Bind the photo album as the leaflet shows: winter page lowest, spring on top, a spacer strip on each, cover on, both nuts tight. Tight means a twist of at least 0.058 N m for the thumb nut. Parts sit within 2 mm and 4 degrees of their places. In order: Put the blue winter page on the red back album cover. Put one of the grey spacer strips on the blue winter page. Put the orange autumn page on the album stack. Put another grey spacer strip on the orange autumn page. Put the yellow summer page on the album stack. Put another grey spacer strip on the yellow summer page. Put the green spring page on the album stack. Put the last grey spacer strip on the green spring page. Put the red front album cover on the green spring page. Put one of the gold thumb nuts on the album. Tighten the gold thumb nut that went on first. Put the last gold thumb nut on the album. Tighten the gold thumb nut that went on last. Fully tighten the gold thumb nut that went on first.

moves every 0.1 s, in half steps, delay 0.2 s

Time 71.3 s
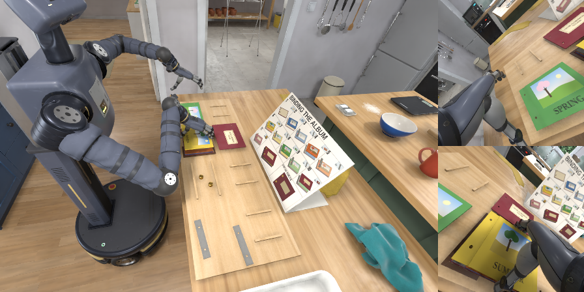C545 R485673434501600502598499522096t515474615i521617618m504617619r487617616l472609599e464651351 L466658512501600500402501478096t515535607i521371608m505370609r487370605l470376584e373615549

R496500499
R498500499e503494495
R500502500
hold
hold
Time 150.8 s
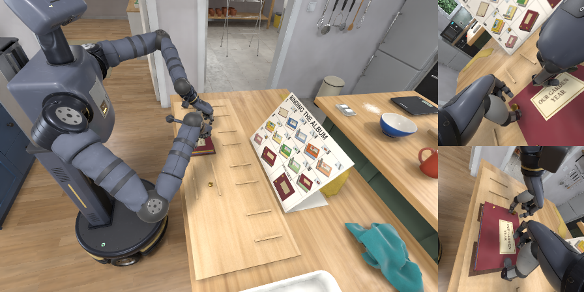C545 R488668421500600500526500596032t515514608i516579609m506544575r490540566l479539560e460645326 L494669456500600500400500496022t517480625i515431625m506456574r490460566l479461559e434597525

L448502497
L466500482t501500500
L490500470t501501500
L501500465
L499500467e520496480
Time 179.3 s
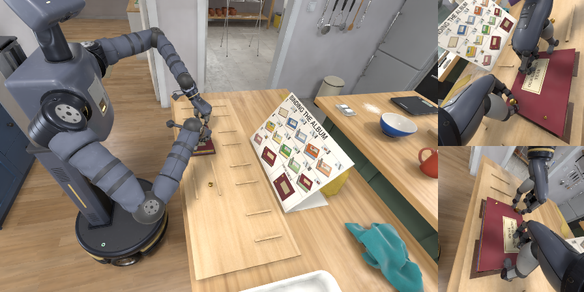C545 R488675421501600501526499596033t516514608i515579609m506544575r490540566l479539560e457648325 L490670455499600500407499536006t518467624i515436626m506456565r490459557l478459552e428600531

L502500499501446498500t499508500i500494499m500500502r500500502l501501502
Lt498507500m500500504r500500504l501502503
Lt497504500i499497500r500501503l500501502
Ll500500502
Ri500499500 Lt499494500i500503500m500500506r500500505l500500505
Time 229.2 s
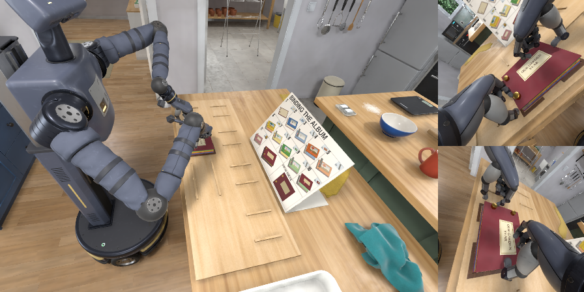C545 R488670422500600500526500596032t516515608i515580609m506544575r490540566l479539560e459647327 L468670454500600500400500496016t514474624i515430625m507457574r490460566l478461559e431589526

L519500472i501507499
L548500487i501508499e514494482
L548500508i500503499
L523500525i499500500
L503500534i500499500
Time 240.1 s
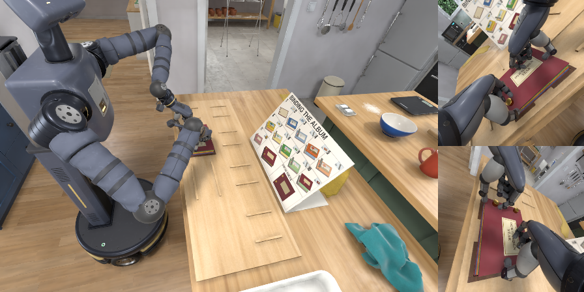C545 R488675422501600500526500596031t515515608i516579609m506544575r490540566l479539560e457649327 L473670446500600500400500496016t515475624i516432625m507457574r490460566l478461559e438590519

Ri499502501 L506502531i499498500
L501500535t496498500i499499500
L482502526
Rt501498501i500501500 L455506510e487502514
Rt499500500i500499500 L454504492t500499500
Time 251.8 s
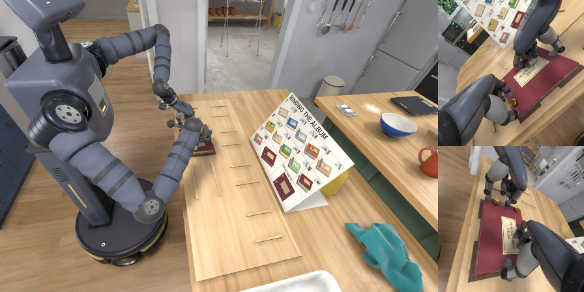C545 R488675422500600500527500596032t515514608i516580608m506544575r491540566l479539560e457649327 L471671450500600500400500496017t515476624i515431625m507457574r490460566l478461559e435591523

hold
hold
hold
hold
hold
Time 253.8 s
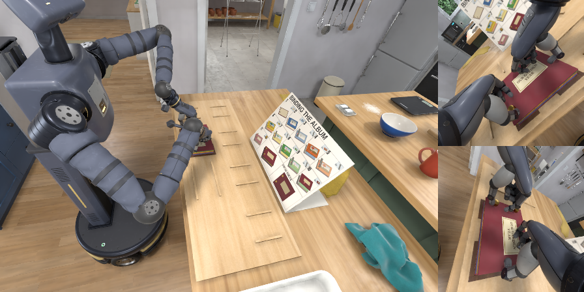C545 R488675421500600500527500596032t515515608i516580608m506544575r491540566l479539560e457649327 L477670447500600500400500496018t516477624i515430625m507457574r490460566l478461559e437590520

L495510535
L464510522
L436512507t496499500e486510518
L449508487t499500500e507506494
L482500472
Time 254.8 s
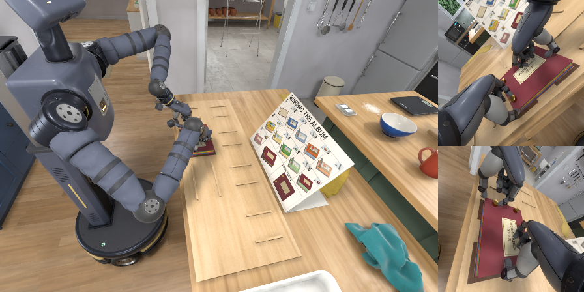C545 R488675422501600500526500596032t515515608i516580608m506544575r491540566l479539560e457649327 L470670447500600501400500495017t515476624i515429625m507457574r490460566l478461559e437591520

L522500527e483494521
L502500537e475496530
L495504536
L484510519t496497500
L473510499
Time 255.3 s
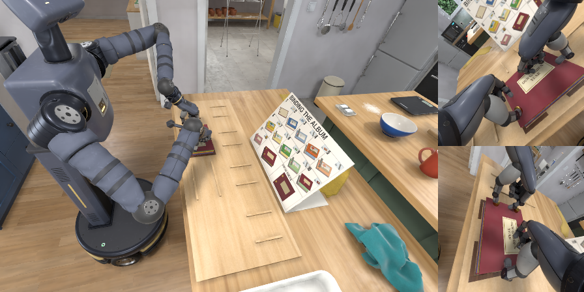C545 R488675421501600500527500596032t515514608i516580608m506544575r491540566l479539560e457649326 L477669451500600500400500496019t517478624i515430625m507457574r490460566l478461559e435590523

L476508486t500500501
L487502483
hold
R498514501 L501500498
L500500500
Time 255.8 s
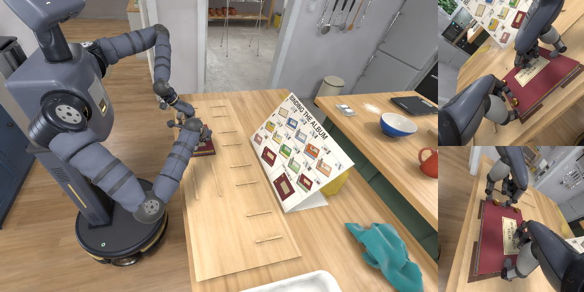C545 R488675421500600500526500596032t515514608i516580608m506544575r491540566l479539560e457649327 L472670450500600500400500496017t515476625i515430625m507457574r490460566l478461559e435591523

R498512501
hold
hold
hold
hold
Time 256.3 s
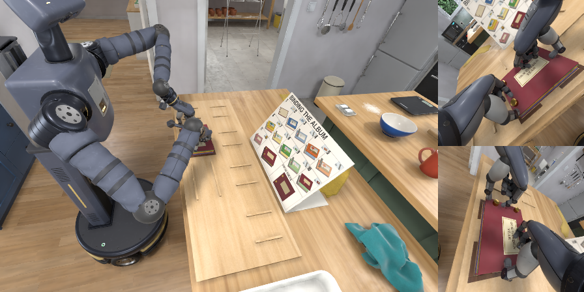C545 R488675422500600500527500596032t515514608i516580608m506544575r491540566l479539560e457649327 L472670450500600500400500496017t515476625i515430625m507457574r490460566l478461559e435591523

hold
hold
hold
hold
hold
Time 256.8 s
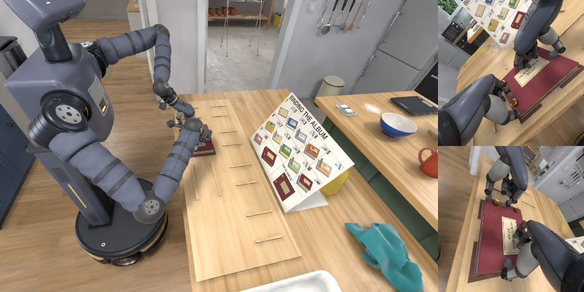C545 R488675422500600500527500596032t515514608i516580608m506544575r491540566l479539560e457649327 L472670450500600500400500496017t515476625i515430625m507457574r490460566l478461559e435591523

hold
hold
hold
hold
hold
hold
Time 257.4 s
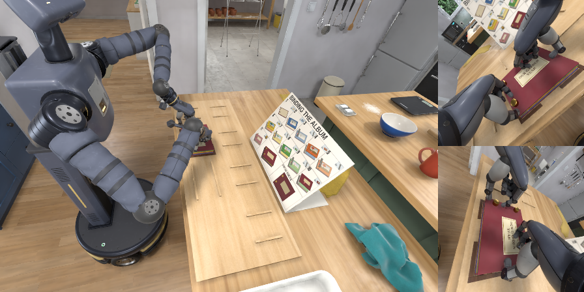C545 R488675422500600500527500596032t515514608i516579608m506544575r491540566l479539560e457649327 L472670450500600500400500496017t515476625i515430625m507457574r490460566l478461559e435591523

hold
Lt501494500i500504500
L502502501
Lt500494500i500504500
Lt500495500i500505500
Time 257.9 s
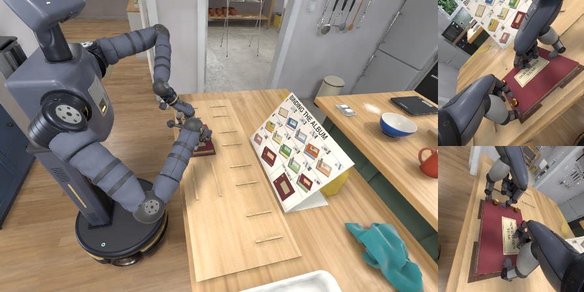C545 R488675422500600500527500596032t515514608i516579608m506544575r491540566l479539560e457649327 L472670450500600500400500496014t515473625i515432625m507457574r490460566l478461559e435591523

Lt500495500i500505500
Lt500495500i500505500
Lt500494500i500505500
Lt500493499i500506500
Lt500492499i500507500
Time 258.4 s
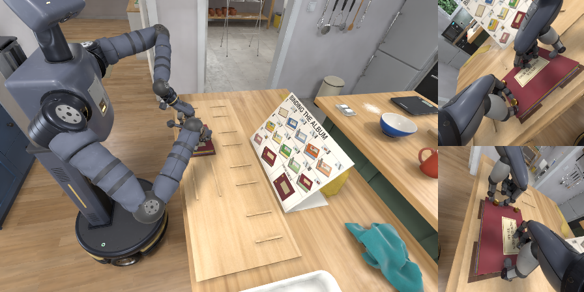C545 R488675422501600500527500596032t515514608i516580608m506544575r491540566l479539560e457649327 L472670450500600500400500496005t515468625i516438626m507457574r490460566l478461559e435591523

Lt500492499i501508499
Li501508499
Lt500495500i501506499
Lt501495498i501507498r500500499
R500514500 Lt501488495i502513495m500500497r500500497l501499498
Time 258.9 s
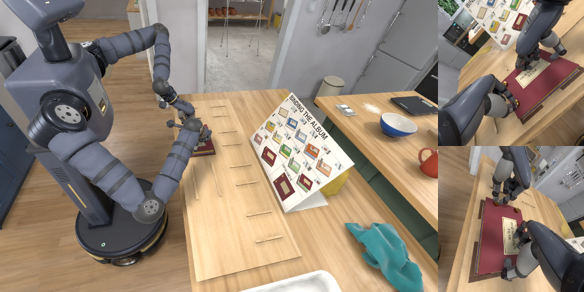C545 R488675421501600500527500596032t515514608i516579608m506544575r491540566l479539560e457649327 L472669450501600500400501496000t515460625i516446626m507457574r490460566l478461559e434590523

Lt502482492i503518492
Lr500500497l501499497
L506510500499500498500t504485495m500500497r500500497
L501502498500502500500t506487496i500514495m500500497r500500497l501499498
Lt509488497i499511497m500500497r500500497l501499498
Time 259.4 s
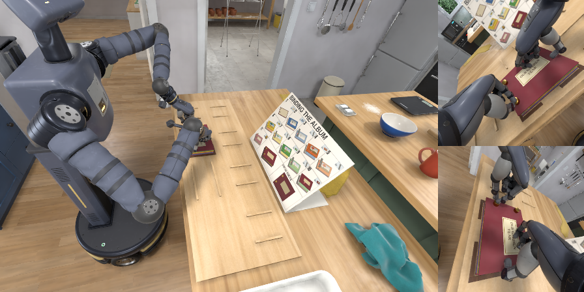C545 R488675421501600500527500596032t515514608i516579608m506544575r491540566l479539560e457649326 L471669451499600500400499495000t509457622i520450624m507457571r490460563l478460557e434591524

R500514500 Lt509491498i498508498m500500497r500500497l500499498
Rt500500501 L493498496497502497500i498508498m500500497l500499498
Li499508497m500500497r499499498l500499498
L494498500
R500512500 L492498500t511496500i501507497r499499499l501500498
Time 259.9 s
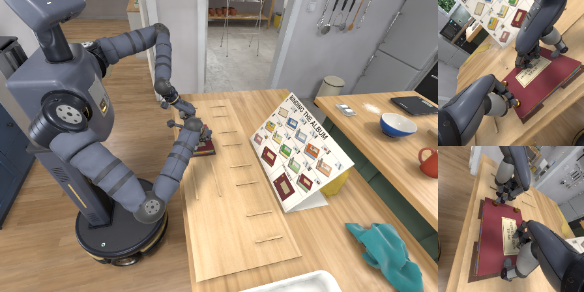C545 R488675421500600500526500596032t516514608i516579608m506544575r491540566l479539560e457649327 L472669450497600501400497496000t505449619i519454623m506454567r491460559l477459554e435590523

R500510500 Lt512494499i501507497r500499499
Li501507497m500501499r500499499
R499510498 L491496496t512493498r500499499l501500499
Li501505498
L490492494498502494500t511503501i499495502m501502502r499500502l501501502
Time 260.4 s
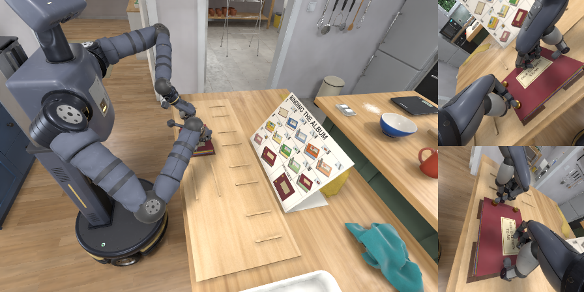C545 R488675422500600500526500597032t517514608i516578608m506544575r491540566l479539560e457649327 L473670451497600500400497495000t504449619i519459621m506453565r491459558l477458552e434591524

L490488494498504492500t510519504i498481505m501501504r500501505l502502505
L492484492496504493500t507528505i497473505m501502507r500501506l501501506
L496486493t504524504r500501506
Lt505516502i497484501m500501504r500500505l501501504
R500510500 Lm500502504
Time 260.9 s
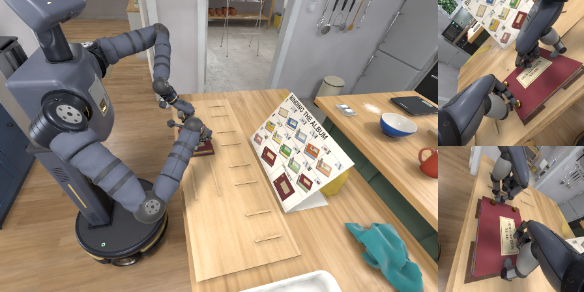C545 R488675422500600500526500596032t516514608i516579608m506544575r490540566l479539560e457649327 L471668450501600499400501496004t513467623i518441625m507454570r490460562l478460557e434590524

R500512500 Lt501503500
hold
hold
hold
hold
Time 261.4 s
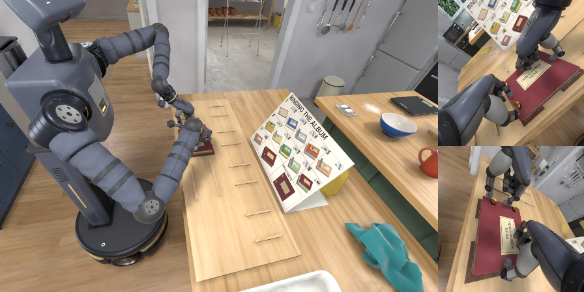C545 R488675421500600500526500596032t516514608i516580608m506544575r491540566l479539560e457649326 L471667450501600499400501496019t515477624i515430625m507457574r491460566l479461560e434590524

hold
R498512501
hold
hold
hold
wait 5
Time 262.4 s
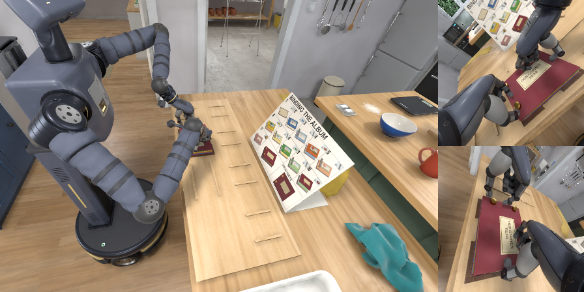C545 R488675421500600500527500596032t516514608i516580608m506544575r491540566l479539560e457649326 L471668450501600499400501496019t515477624i515430625m507457574r491460566l479461560e434590524

hold
hold
hold
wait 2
R500492500
R498482501
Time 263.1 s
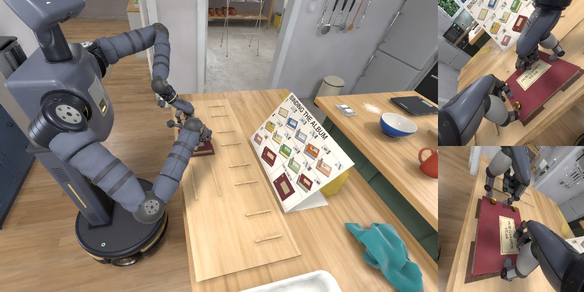C545 R488675421500600500527500596032t516514608i516580608m506544575r491540566l479539560e457649326 L471668449501600499400501496019t515477624i515430625m507457574r491460566l479461560e434590524

R499474502
R498472501
R498480501
hold
hold
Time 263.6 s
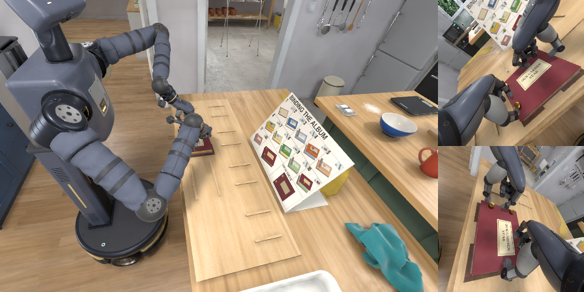C545 R488670422500600500526500596032t516514609i516579609m506544575r490540566l479539560e459647327 L471668450501600499400501496019t515477624i515430625m507457574r491460566l479461560e434590524

hold
L494508502t500499500
L488514503t501494499i501505499m500500498r499500498l500500499
L490518503t500499500i500500501m499500500r499500500
L496516501t501493499i501506499m500500499r500500499
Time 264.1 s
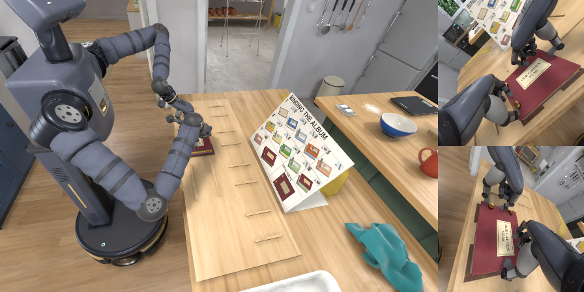C545 R488670422500600500526500596032t516514609i516579609m506544575r490540566l479539560e459647327 L471669450501600499400501496018t515477624i515430625m507457574r491460566l479461560e433591524

Lt500500501i499500501m500500501r500500501
L499504498t500497500i500504499m500499500r500500499
Lt500492498i500508498m500500497r500500497l501499498
Lt501489497i501511497
Lt501492498i501507498m500500497r500500497l501499497
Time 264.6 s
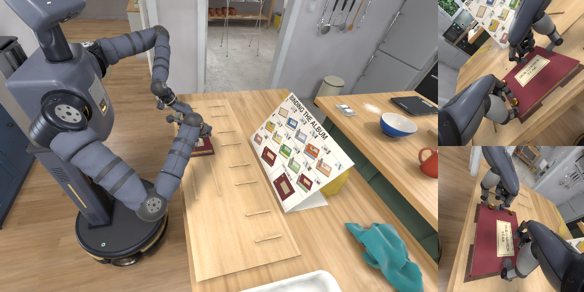C545 R488670422500600500526500596032t516514609i516579609m506544575r491540566l479539560e459647327 L470671450501600499400501496010t515471624i516436624m506456573r490460565l479461559e434593525

L501500498t501495499i501505499m500500497r500500497
L501498496t500500501i500500501m500500497r500500497l500500498
Lt500501501i500499501m500500497r500500497l500500498
L499498498t500501501i499498501m500500497l500500498
Lt500499500i499501500r500499499l500499498
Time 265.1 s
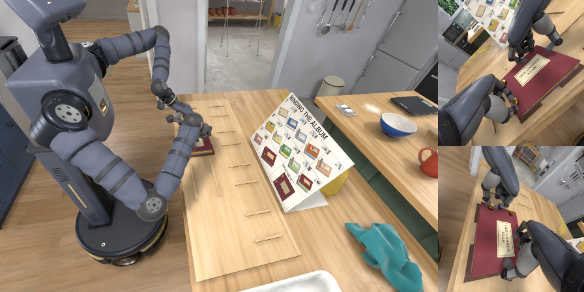C545 R488670422500600500526500596032t516514609i516579609m506544575r490540566l479539560e459647327 L470671450501600499400501496003t515467623i516440624m507456568r490460560l479460555e434593524

Lr500498499
Lt500498500i500502500
Lr500499500l500500501
Lt500497500i500502500
Lm500500501
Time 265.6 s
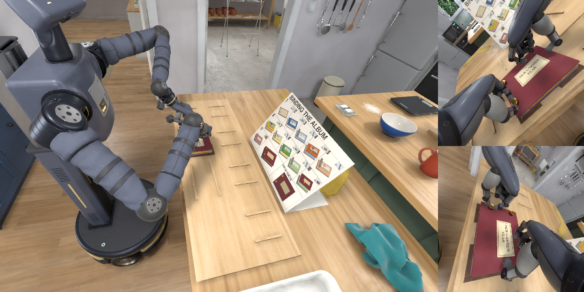C545 R488670422500600500526500596032t516514609i516579609m506544575r490540566l479539560e459647327 L470671450501600499400501496003t515466623i516440625m507456566r490458559l479459553e434593524

Li500503500
Lt501496499i501504499
hold
hold
L499500496i500503499
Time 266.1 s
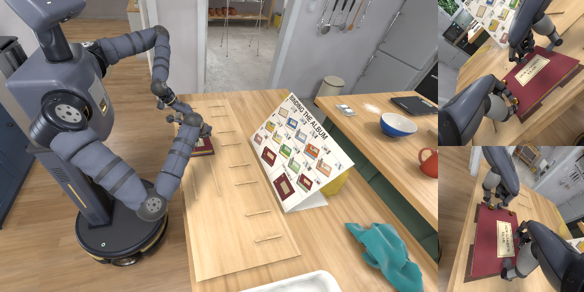C545 R488670422500600500526500596032t516514609i516579609m506544575r490540566l479539560e459647327 L470671450501600499400501496000t515465623i516442625m507456567r490458559l478459554e434593524

L499502496
hold
hold
hold
L499502498
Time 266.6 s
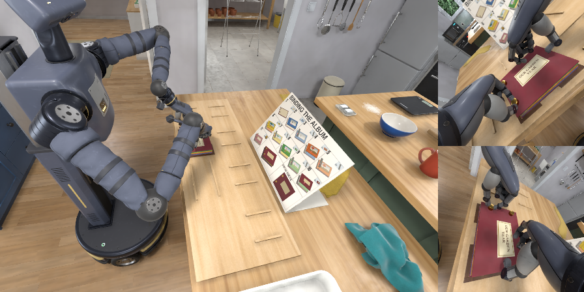C545 R488670422500600500526500596032t516514609i516579609m506544575r490540566l479539560e459647327 L470671450501600499400501496001t515465623i516442625m507456567r490458559l478459554e434593524

Lt500497500i500502500
Lr500500501
hold
Lt501496499i501503499
Lt501495499i501504499m499500500
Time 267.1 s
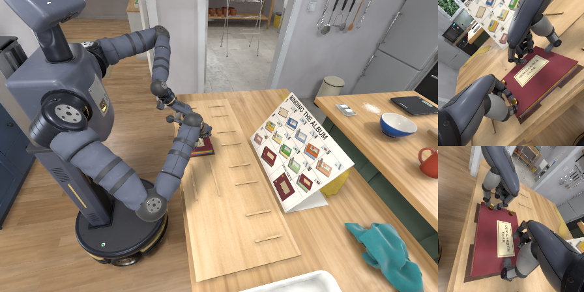C545 R488670422500600500526500596032t516514609i516579609m506544575r490540566l479539560e459647327 L470671449501600499400501496002t514466624i516441625m507456567r490458560l478459554e434593524

R502500499
hold
Li500504499
Lt501494498i500505498
Li500505498
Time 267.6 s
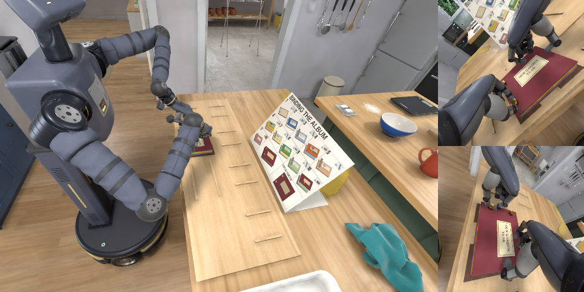C545 R488670422500600500526500596032t516514609i516579609m506544575r490540566l479539560e459647327 L470671449501600499400501496002t515465624i516442626m506456568r490458560l478459554e434593524

Li500505498m500500499r499500499
Lt501494499l501500499
Li501506499m500500498
Li501506498r500500499
Lt500493498i501506498m500500498
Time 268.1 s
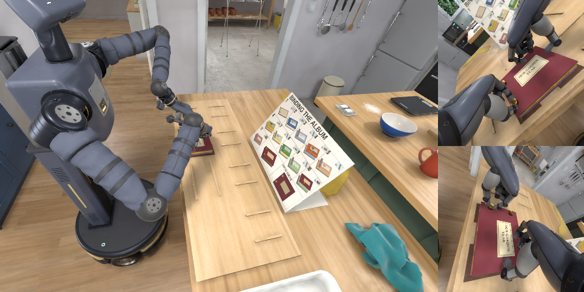C545 R488670422500600500526500596032t516514609i516579609m506544575r490540566l479539560e459647327 L470671449501600499400501496001t515465624i516442625m506455567r490458559l478459554e434593524

Lt500496499i500504499m500500499
L500500500t500499500i500501500m500500501
Lt500501500i500499500
Lt500503500i500498500r500500501
Lt500504500i499496500
Lt500507500i499494500m500500501r500500502l500500501
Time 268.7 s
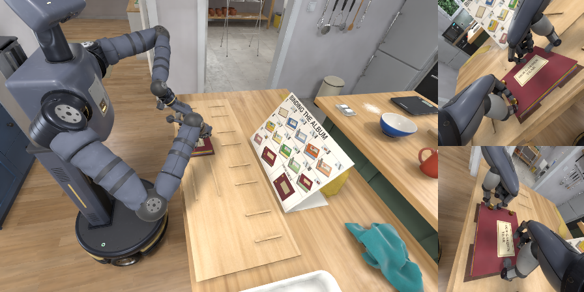C545 R488670422500600500526500596032t516514609i516579609m506544575r490540566l479539560e459647327 L470671449501600499400501496002t515466624i516441625m506455567r490458559l479459553e434593524

Lt500510500i499490500m500500502r500501503l500501502
Lt500510500i500489500m500499503r500501505
Lt500509500i500491500m500500502r500501505
Li500494500m500500502r500501503l500500502
Lt500502500i500496500m500502505r500500502l500501504
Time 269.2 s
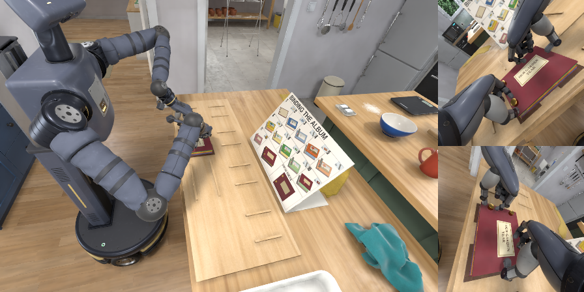C545 R488670422500600500526500596032t516514609i516579609m506544575r490540566l479539560e459647327 L470671449501600499400501496018t515476624i515430625m506455569r490460563l479460555e434593524

L501500502t500493499i500504499m500501503l500500503
Lt501489499i501509499m500501499r500500498l501500499
Lr500500497
L500498500t500494499m500500497
Lt499505501i499497501m500500503r500500502l500500502
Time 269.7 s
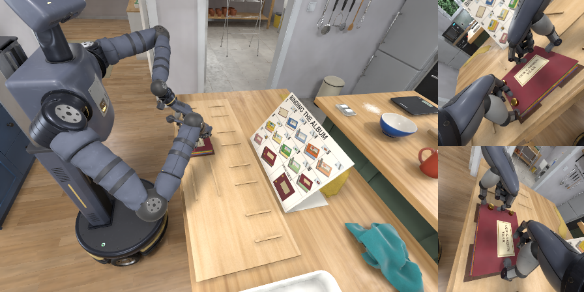C545 R488670422500600500526500596032t516514609i516579609m506544575r490540566l479539560e459647327 L470671449501600499400501496016t515474624i515430625m506456573r490460565l478461558e434593524

Lt499503501i499498501r500500503l500500503
Lt499500501i499501501
L500500500502500499500t500496500
Lt500495500i500505500l500500501
Lt500496500i500505500
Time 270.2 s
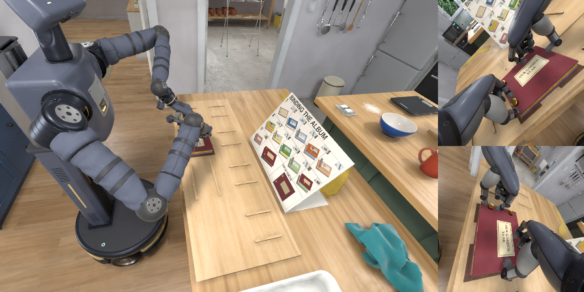C545 R488670422500600500526500596032t516514609i516579609m506544575r490540566l479539560e459647327 L470671449501600499400501496013t515473624i515432625m506457574r490460566l479461559e434593524

Lt500497500i500505500
Lt500501500i500505500
Li501506500
Li501506500
Lt501495499i501504498l500500499
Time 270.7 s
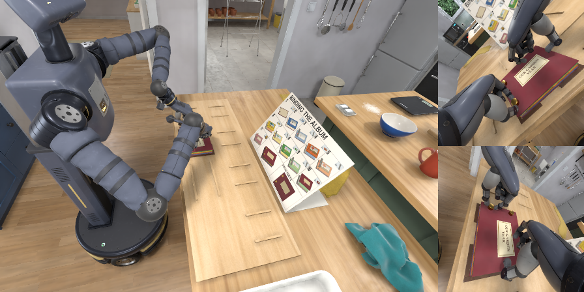C545 R488670422500600500526500596032t516514609i516579609m506544575r490540566l479539560e459647327 L470671450501600500400501496005t515469624i515440626m507456574r490460566l479461560e434593524

Lt501490498i501508497m500500497r500500497l500500497
Lt501490498l501500497
Lm500500497r500500497
Lm500500497r500500497l501499498
Lm500500497r500500497l500500498
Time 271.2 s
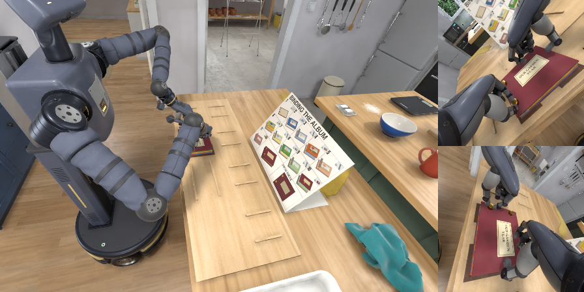C545 R488670422500600500526500596032t516514609i516579609m506544575r490540566l479539560e459647327 L470671450501600500400501496000t515465624i516443625m507456572r490460563l479461557e434593524

Lm500500497r500500497l500500498
Lm500500497r500500497l500500498
L499500498500512500500m500500497r500499498l500499498
L499500498500526500500
L500500500500534500500m500500497r499499499l500499498e479482520
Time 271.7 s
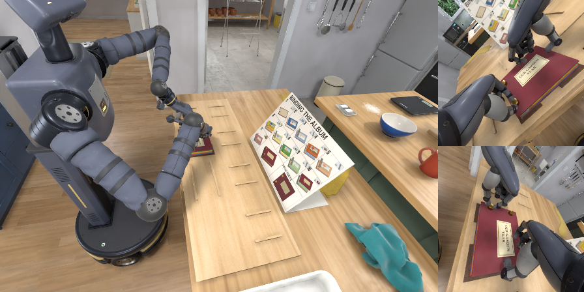C545 R488670422500600500526500596032t516514609i516579609m506544575r490540566l479539560e459647327 L470671450501600500400501497001t515465624i516443625m507456568r490460559l479460554e434593524

L500500500500536500500
L499500498500536500500r500499499
L499500496498534501500
L499500496498522501500r500499499
hold
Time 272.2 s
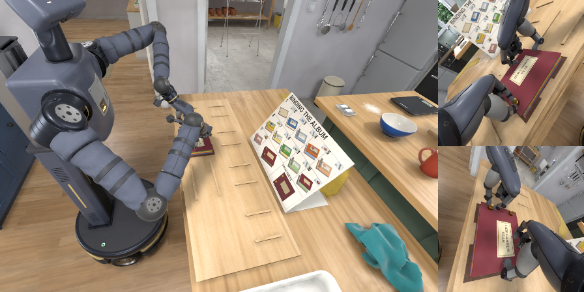C545 R488670422500600500526500596032t516514609i516579609m506544575r490540566l479539560e459647327 L470671450501600500404501528000t515464623i516443625m507456564r490458558l478459552e428589529

L499500496500502500500
hold
hold
Lt501498500i500501499m500500502r500500501l500500501
Lt500501500i500498500
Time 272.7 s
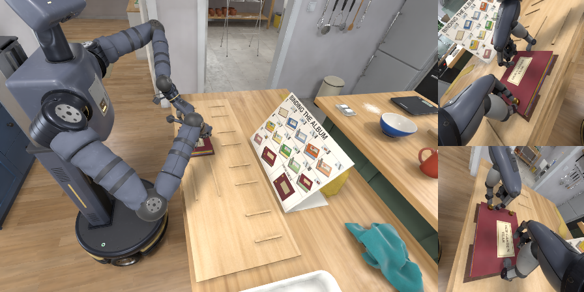C545 R488670422500600500526500596032t516514609i516579609m506544575r490540566l479539560e459647327 L470671450501600500406501534000t514463623i516444625m507456564r490458557l478459552e427589530

Lt500504500i499496500r500501502l500501502
Lt500506500i499495500
Lt500512501i499489500m499501504r500501504l501501503
Lt501509501i500491500m499501505r500501505l501501504
Lt501506500i500494500m499500506r500501505l501501504
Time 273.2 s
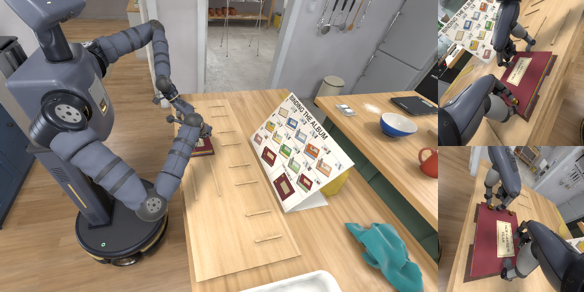C545 R488670422500600500526500596032t516514609i516579609m506544575r490540566l479539560e459647327 L470671449501600499406501535006t514468624i515439625m507456566r490459559l478460554e427589530

Lt501501500m500500504r500500504l500500503
Lm500500503r500500502l500500502
hold
L498500501500486500500l500500501
L498500501500466500500
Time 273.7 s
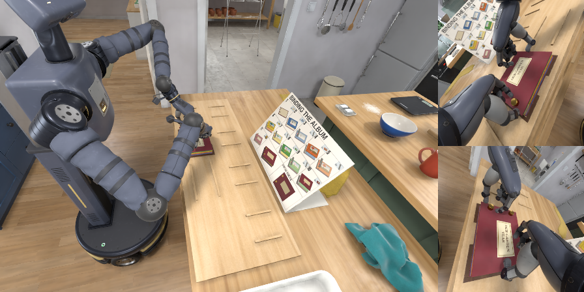C545 R488670422500600500526500596032t516514609i516579609m506544575r490540566l479539560e459647327 L470671449501600499406501534016t515475624i515431625m506457573r490460565l479461559e427589530

L499500498500452500500e531512475
L499498498500448500500t500501500
L499498498500460500500
hold
L501500502502496499500
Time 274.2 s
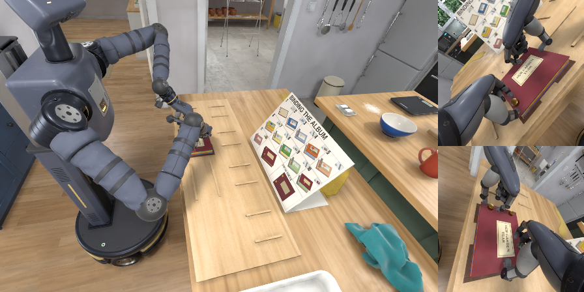C545 R488670422500600500526500596032t516514609i516579609m506544575r490540566l479539560e459647327 L470670449501600499400501500016t515475624i515431625m506457574r490460566l479461559e434592524

hold
hold
L500500500500500500500
L499500504
L495500512
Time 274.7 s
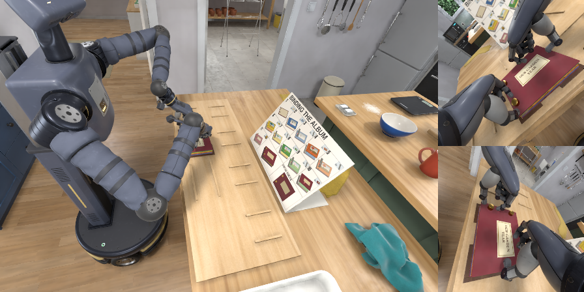C545 R488670422500600500526500596032t516514609i516579609m506544575r490540566l479539560e459647327 L470670450501600500400501496017t515476624i515431625m506457574r490460566l479461559e434593524

L483498513
L473498507
L479500491
L494502477501500502500
L499500465
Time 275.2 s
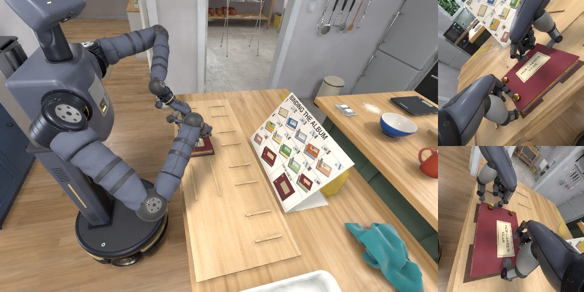C545 R488670422500600500526500596032t516514609i516579609m506544575r490540566l479539560e459647327 L466670452501600500400501496017t515476624i515430625m506457574r490460566l479461559e433593526

L502500462e529500468
L527500476i501507499e519494478
L551500497e506494492
L542500518i500501500e492494508
L516500529i500499500e481496522
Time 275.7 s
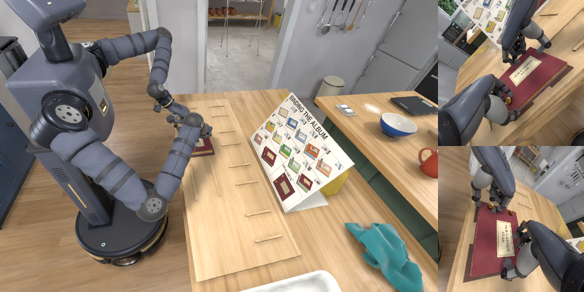C545 R488670421500600500526500596032t516514609i516579609m506544575r490540566l479539560e459647327 L470670445500600500400500496017t515476624i515431625m506457574r490460566l479461560e438593520

L501498533e475496530
L492498533t498498500e474496528
L472498520e482498517
L451498501e492504508
L458498482e508508492
